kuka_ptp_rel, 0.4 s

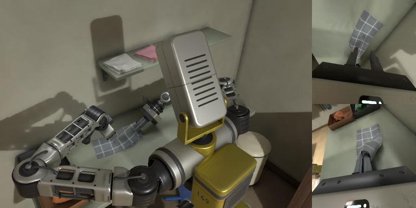R joints 76 50 -95 98 130 -34 120, 467 -61 68, 11 83 -54, 98 -18 -7, 2. L joints 101 53 -95 122 83 -61 -15, 444 109 163, 38 -36 -85, 92 10 37, 35. Torso joints 323. Base. Camera -303 468 917, 61 -52 -60, -65 -76 0

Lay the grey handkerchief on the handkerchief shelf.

R: PTP_REL {A1 16.65, A2 -2.26, A3 -8.52, A4 8.44, A5 -16.53, A6 -0.94, A7 17.10}
R: GRIP(0.2)
L: PTP_REL {A1 4.65, A2 13.31, A3 1.70, A4 6.02, A5 7.16, A6 -3.89, A7 -8.66}
